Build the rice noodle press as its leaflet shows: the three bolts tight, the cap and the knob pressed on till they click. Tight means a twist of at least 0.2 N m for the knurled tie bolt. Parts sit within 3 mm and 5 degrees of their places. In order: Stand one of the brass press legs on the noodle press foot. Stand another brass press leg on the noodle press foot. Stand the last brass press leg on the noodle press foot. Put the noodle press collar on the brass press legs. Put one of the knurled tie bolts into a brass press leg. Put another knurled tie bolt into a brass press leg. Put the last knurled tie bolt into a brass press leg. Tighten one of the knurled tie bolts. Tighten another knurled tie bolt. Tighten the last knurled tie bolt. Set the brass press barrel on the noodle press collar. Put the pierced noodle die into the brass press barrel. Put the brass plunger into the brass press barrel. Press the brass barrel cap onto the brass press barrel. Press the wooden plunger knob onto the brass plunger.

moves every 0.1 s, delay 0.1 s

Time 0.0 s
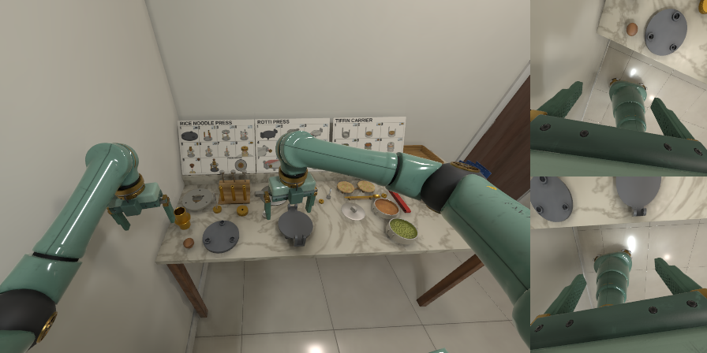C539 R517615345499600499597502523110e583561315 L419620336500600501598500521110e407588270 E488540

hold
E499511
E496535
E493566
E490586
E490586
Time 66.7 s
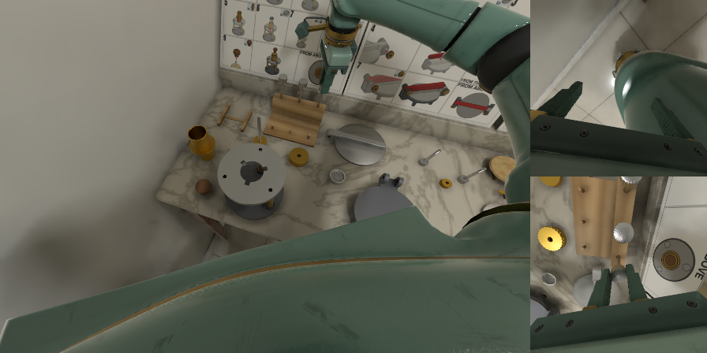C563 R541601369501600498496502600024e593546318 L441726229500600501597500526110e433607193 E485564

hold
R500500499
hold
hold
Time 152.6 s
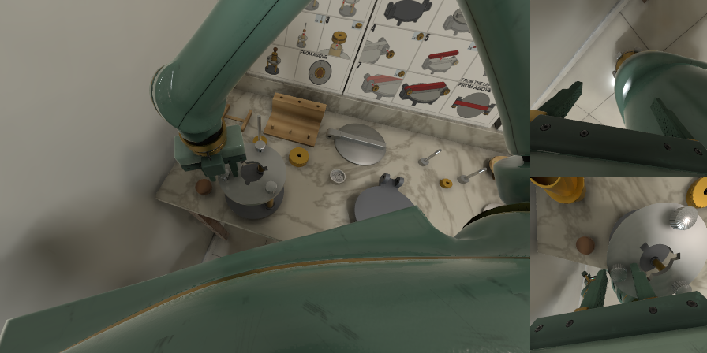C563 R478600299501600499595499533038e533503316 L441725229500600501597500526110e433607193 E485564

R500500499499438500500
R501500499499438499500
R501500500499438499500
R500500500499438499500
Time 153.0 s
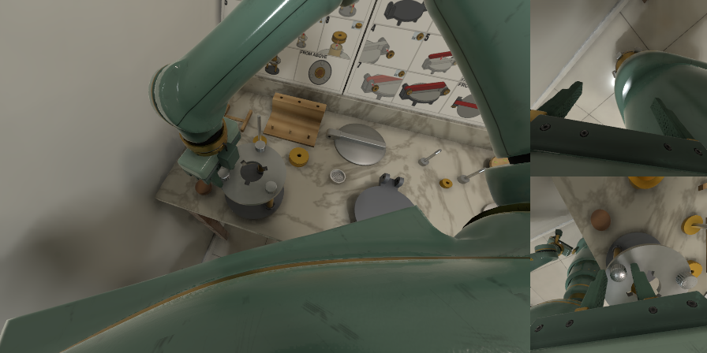C563 R477600299503600500523500597038e538515322 L441725229500600501597500526110e433607193 E485564

R500500500499438499500
R499500499500451499500
R500500499500475500500
hold
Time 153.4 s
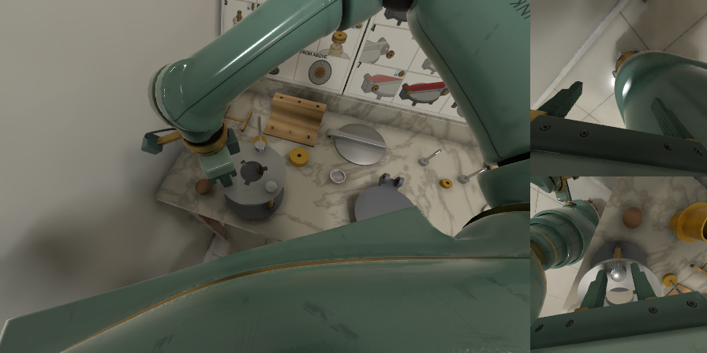C563 R477600299504600501449501586038e540522324 L441725229500600501597500526110e433607193 E485564

R500499500
hold
hold
hold
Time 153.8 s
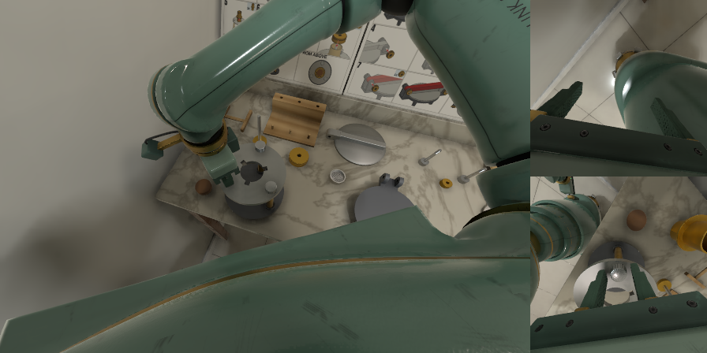C563 R477600299503600501448501585038e540522324 L441725229500600501597500526110e433607193 E485564

R500500499500500500496
hold
R500500500500500500496
hold
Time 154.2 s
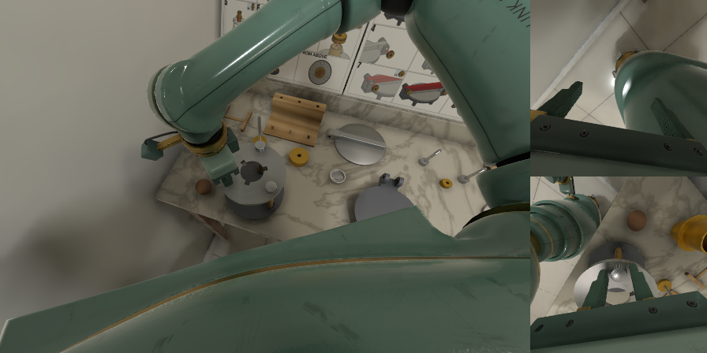C563 R477600298503600501448501585030e540522324 L441725229500600501597500526110e433607193 E485564

R500500500500500500496
hold
R500499499500500500496
hold
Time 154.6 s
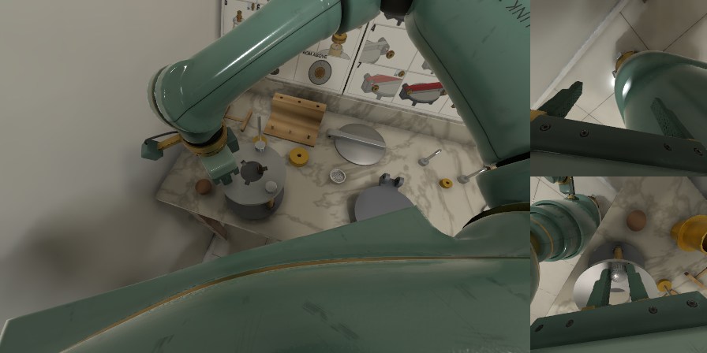C563 R477600298503600501448501585024e540522324 L441725229500600501597500526110e433607193 E485564

R500499500500500500496
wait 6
R500499500500509500500
R500499500501525500500
R500499500501537500500
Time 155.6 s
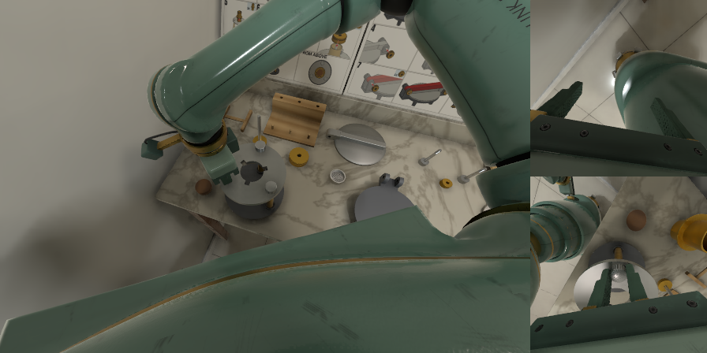C563 R477600299504600501452501588024e540521324 L441725229500600501597500526110e433607193 E485564

R500499500501541501500
R500499500501541501500
R501499500501541500500
R501499500501541500500
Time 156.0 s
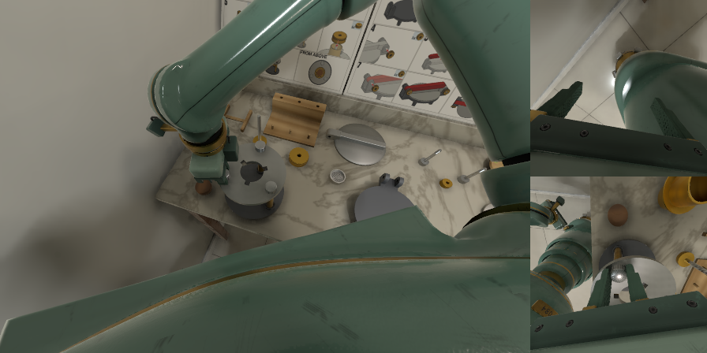C563 R477600299503600500506500600024e538515322 L441725229500600501597500526110e433607193 E485564

R501499500501541500500
R500499499501541500500
R500499499501541500500
R500499499502541500500
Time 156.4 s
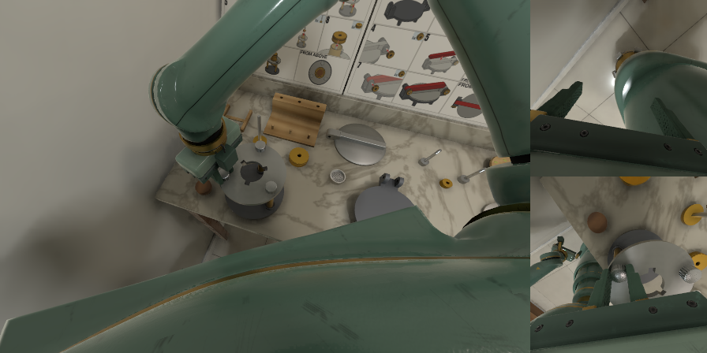C563 R477600299502600499561500579024e536509320 L441725229500600501597500526110e433607193 E485564

R500499499502541500500
R500499499501541500500
R500499499501541501500
R500499499501541501500
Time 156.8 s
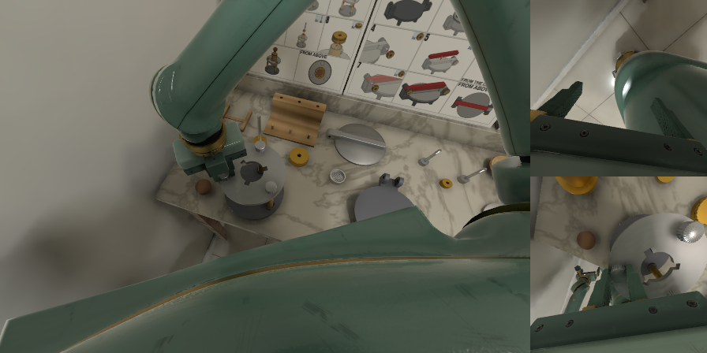C563 R477600299501600499597499523024e531501315 L441725229500600501597500526110e433607193 E485564

R500499499501540500500
R500499499500541500500
R500499499501541500500
R500499499501542500500
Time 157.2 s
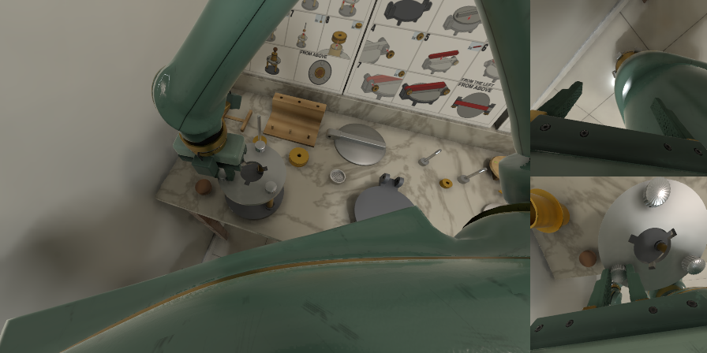C563 R478600299500600500596500473024e529496311 L441725229500600501597500526110e433607193 E485564

R500499499501541501500
R500499499501541501500
R500499499501532500500
R500499500500517500500
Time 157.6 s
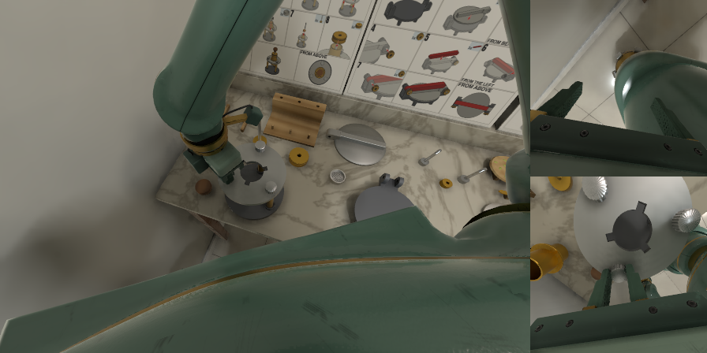C563 R478600299500600501559501419024e523490303 L441725229500600501597500526110e433607193 E485564

hold
hold
R500500500500500500514
hold
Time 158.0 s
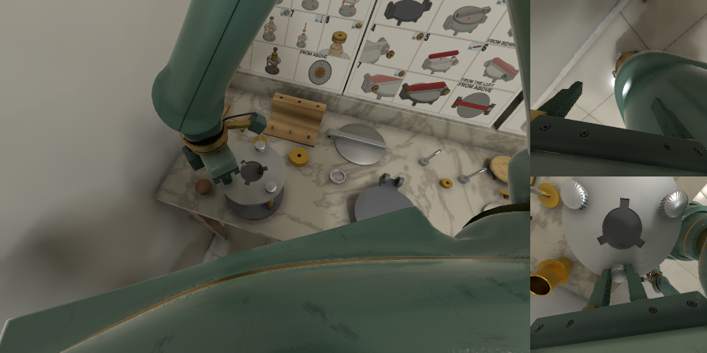C563 R478600299500600501551501414024e523489303 L441725229500600501597500526110e433607193 E485564

hold
hold
hold
hold
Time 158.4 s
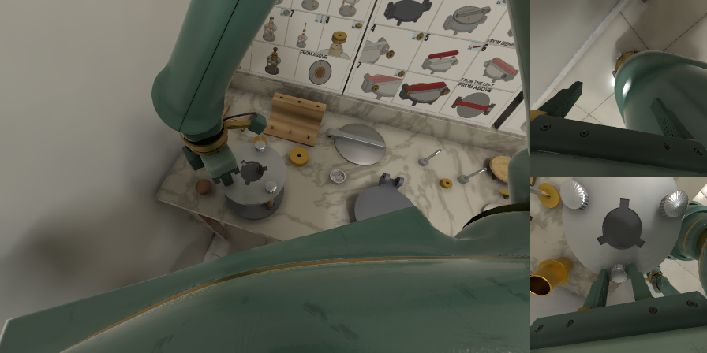C563 R478600299500600501551501414038e523489303 L441725229500600501597500526110e433607193 E485564

hold
R501499499500487500500
R500499499499463500500
R500500500499445499500
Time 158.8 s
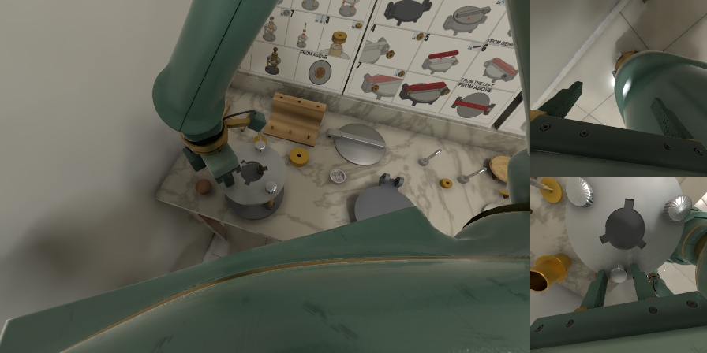C563 R478600299500600501570501428038e525491306 L441725229500600501597500526110e433607193 E485564

R501500501499438499500
R501500500499438499500
R500500499499438499500
R500500500499438499500
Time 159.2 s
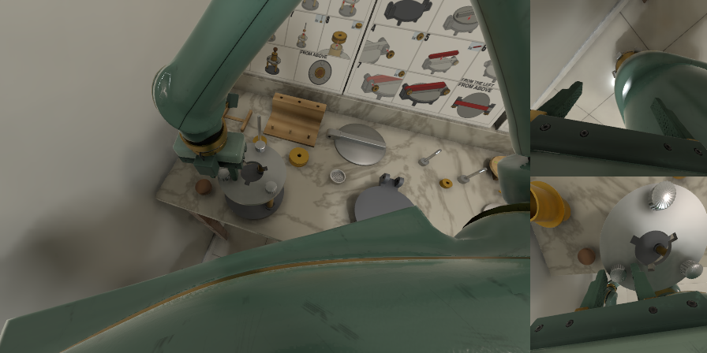C563 R478600299501600499600499499038e530498313 L441725229500600501597500526110e433607193 E485564

R500500500499439500500
R500500500499438500500
R500500499499438499500
R500500499499438499500
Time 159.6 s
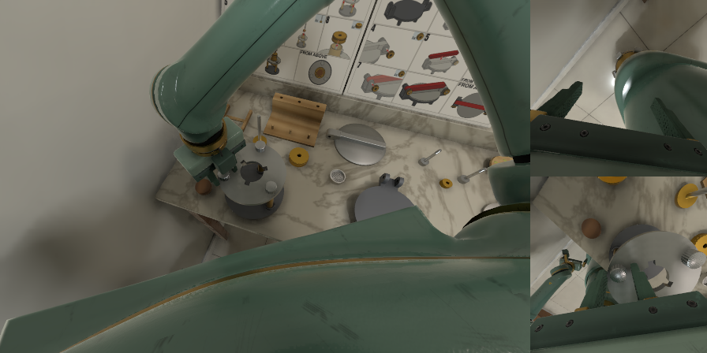C563 R477600299502600499564499577038e535508319 L441725229500600501597500526110e433607193 E485564

R500500500499438499500
R500500500499438499500
R500500500499438499500
R499500499500452500500
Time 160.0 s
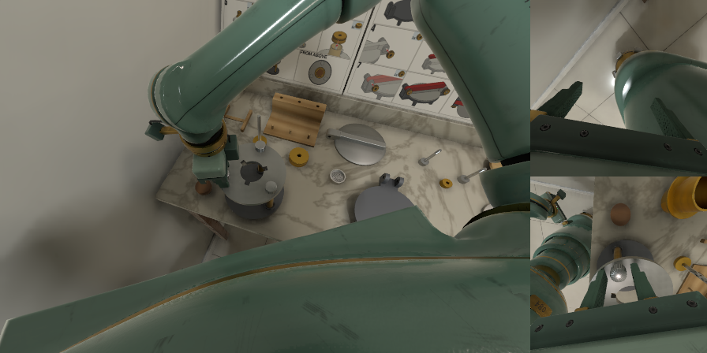C563 R477600299504600500479500598038e538517323 L441725229500600501597500526110e433607193 E485564

R500500499500475500500
hold
R500499500
hold
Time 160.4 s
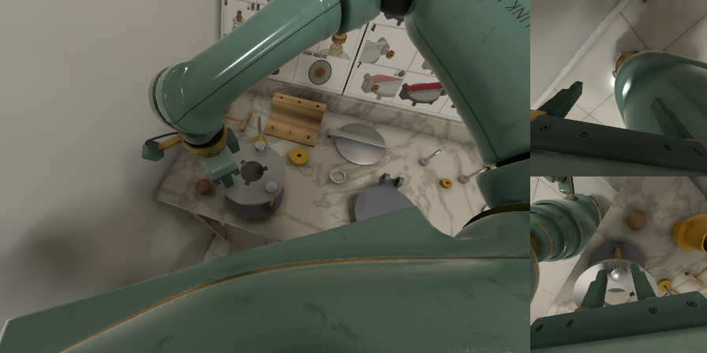C563 R477600299504600501448501585038e540522324 L441725229500600501597500526110e433607193 E485564

hold
hold
R500500500500500500496
hold
R500500500500500500496
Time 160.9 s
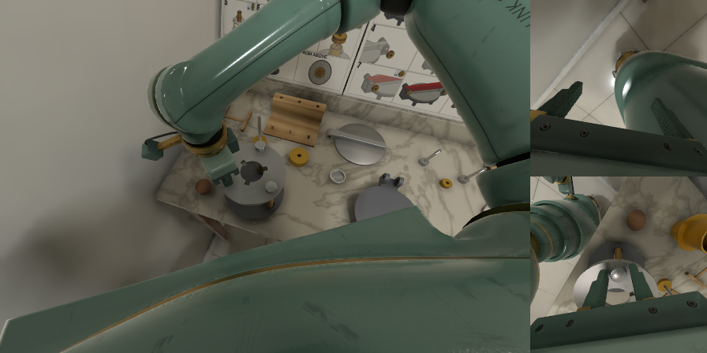C563 R477600299504600501448501586034e540522324 L441725229500600501597500526110e433607193 E485564

hold
R500499500500500500496
hold
R500499499500500500496
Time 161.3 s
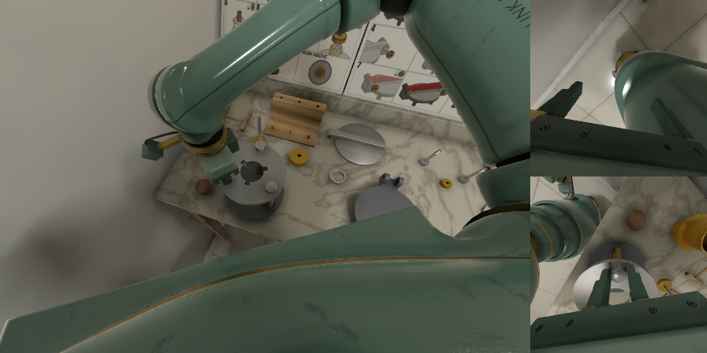C563 R477600299504600501448501586026e540522324 L441725229500600501597500526110e433607193 E485564

hold
R500500500500500500496
hold
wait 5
R500500500500509500500
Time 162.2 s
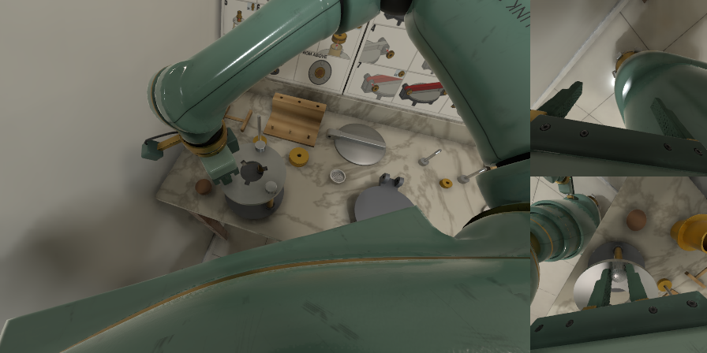C563 R477600299504600501448501586024e540522324 L441725229500600501597500526110e433607193 E485564

R500500500501525501500
R500500500501537501500
R500500500501541500500
R500500500501541500500
